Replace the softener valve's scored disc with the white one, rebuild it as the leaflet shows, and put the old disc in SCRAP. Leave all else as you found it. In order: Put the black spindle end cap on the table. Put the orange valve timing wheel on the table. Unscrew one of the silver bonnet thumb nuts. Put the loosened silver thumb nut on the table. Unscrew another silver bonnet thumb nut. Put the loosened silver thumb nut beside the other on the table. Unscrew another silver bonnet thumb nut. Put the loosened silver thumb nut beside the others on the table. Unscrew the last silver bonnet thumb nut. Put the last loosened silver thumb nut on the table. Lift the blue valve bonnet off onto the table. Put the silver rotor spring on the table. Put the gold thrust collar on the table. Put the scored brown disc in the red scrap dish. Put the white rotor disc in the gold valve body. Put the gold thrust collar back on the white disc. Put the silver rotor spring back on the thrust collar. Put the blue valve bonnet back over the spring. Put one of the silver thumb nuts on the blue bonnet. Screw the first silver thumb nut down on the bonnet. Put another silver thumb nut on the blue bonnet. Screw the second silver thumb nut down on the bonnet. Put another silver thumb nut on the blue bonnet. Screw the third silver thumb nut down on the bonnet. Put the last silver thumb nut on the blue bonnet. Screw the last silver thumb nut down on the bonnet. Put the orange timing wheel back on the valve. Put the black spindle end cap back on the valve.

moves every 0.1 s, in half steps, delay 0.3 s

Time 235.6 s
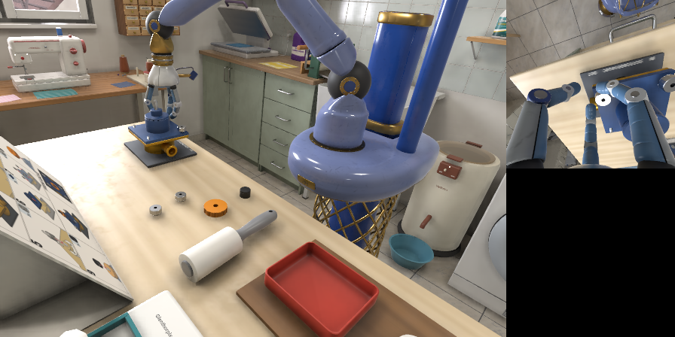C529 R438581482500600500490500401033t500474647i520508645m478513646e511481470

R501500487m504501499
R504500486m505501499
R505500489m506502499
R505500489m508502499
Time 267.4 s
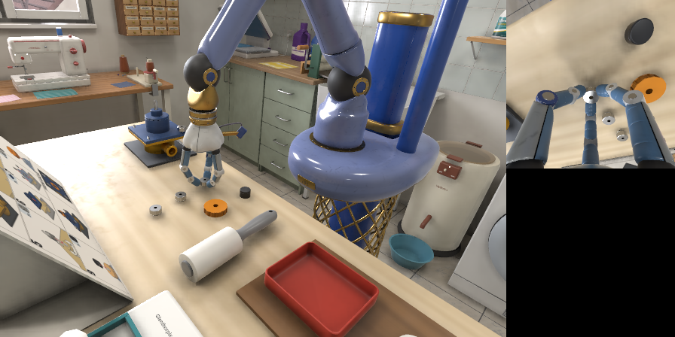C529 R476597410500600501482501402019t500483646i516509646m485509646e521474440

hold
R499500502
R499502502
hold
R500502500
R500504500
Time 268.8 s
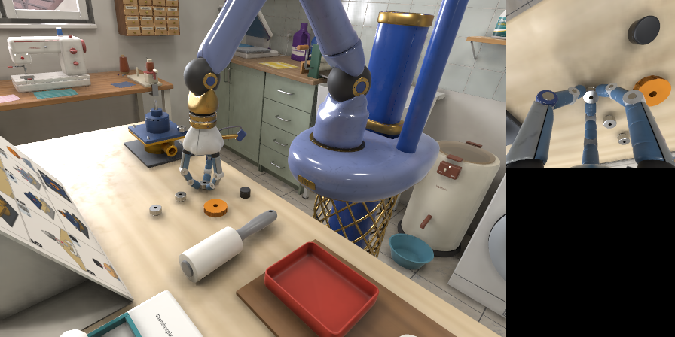C529 R476598410500600501482501402019t500483646i516509646m485509646e520475440

hold
hold
hold
hold
hold
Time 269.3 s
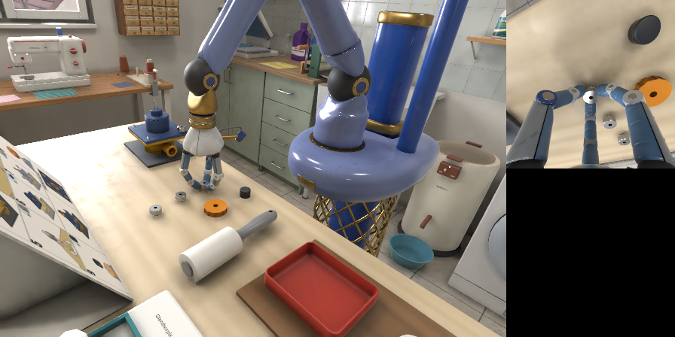C529 R476599410500600501482501402020t500482647i516509646m484509646e520475440

Rt500506498i493496497m507495497
Rt500500501i499500500m501500500
Rt500499500i501500500m499500500
Rt500499500i501501500m499501500
Rt500498499i502501500m498501500
Rt500497499i502501499m498501499
Rt500494500i505503500m494503500
Rm495503500
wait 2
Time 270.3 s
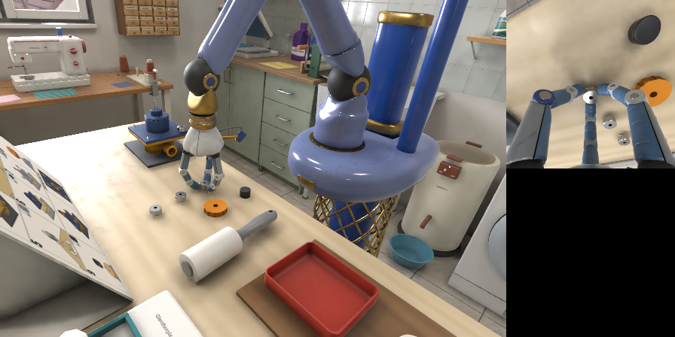C529 R476599410500600501482501402028t500478646i519511646m481511646e520475440

Rt500499500
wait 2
R500492500
R500484500
R502470501
R501456503
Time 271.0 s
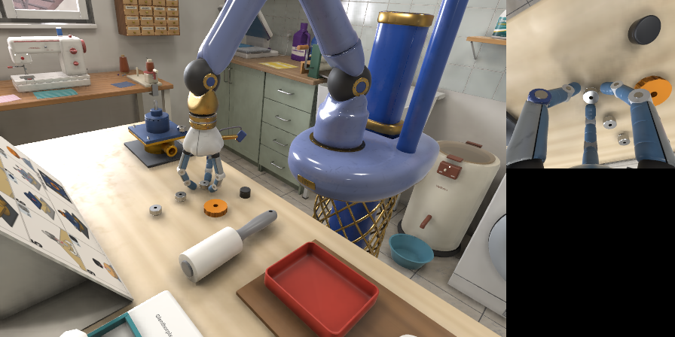C529 R476599410500600501482501402036t500474647i522513646m477513647e521474440

R498440506500496500500
R495430511500492500500
R487430527500488500500
R479436544500488500500
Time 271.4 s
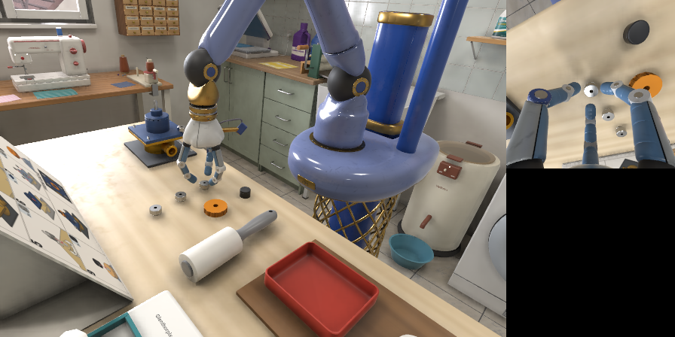C529 R476591411500600501482501402036t500474647i522513646m477513647e526470443

R470446559500488500500
R466456569500488500500
R464466572501488498500
R463472574501486498500
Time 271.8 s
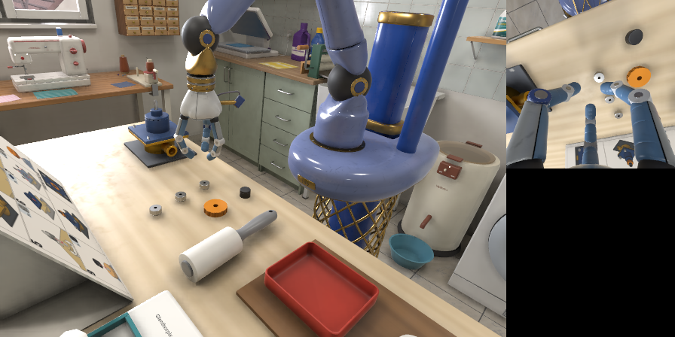C529 R473576418499600500491500400036t500474647i522513646m477513647e533466449

R462478575500486500500
R462482575500488500500
R464488576502490501500
R464494576502492501500
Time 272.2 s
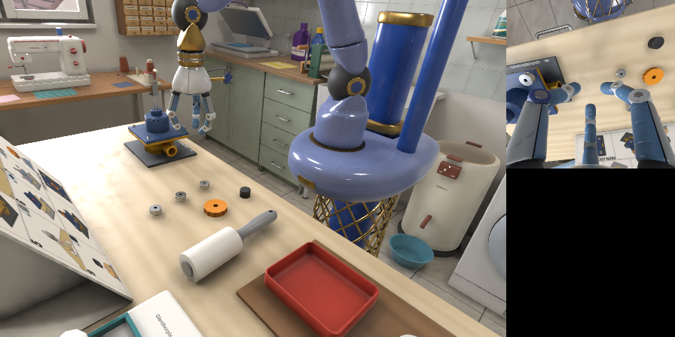C529 R465569433500600500501500400036t500474647i522513646m477513647e532466454

R466500573
R468508565
R478524543
R490536520
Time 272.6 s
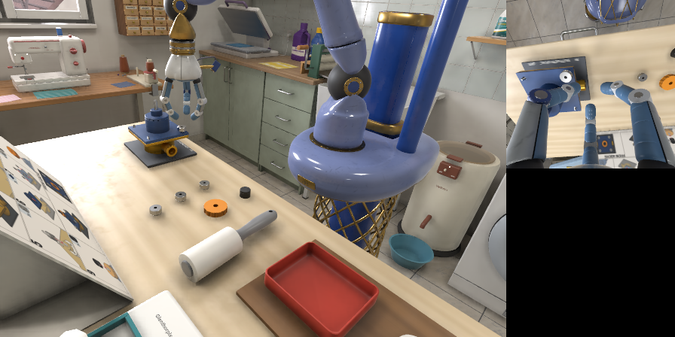C529 R457567450500600500508500400036t500474647i522513646m477513647e529468459

R498532506
R502520501
R502510501
R500504500
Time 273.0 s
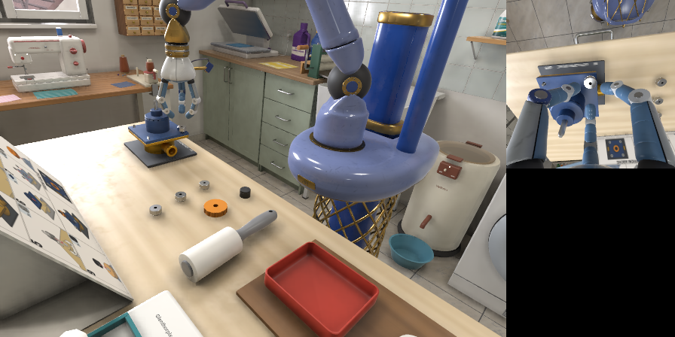C529 R453573458500600500508500400036t500474647i522513646m477513647e524470461

hold
hold
hold
R500506500500502500500
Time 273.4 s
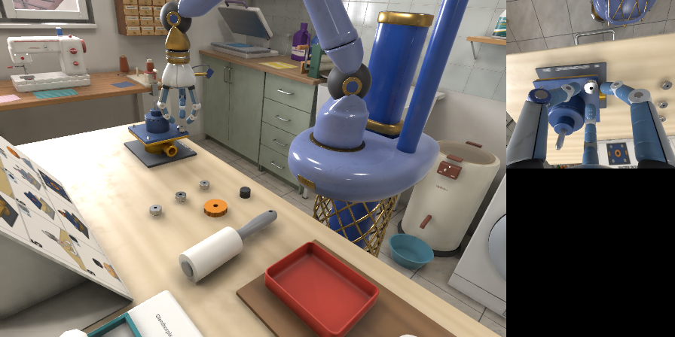C529 R453575458500600500508500400036t500474647i522513646m477513647e524470461

R500514500500504500500
R500520500500504500500
R503524499500506500500
R503522499500506500500
R501518498500504500500
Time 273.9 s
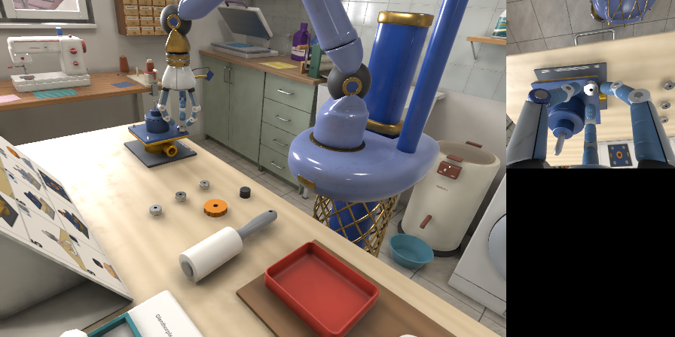C529 R453577458500600500506500400036t500474647i522513646m477513647e522471461

hold
R500502500
hold
hold
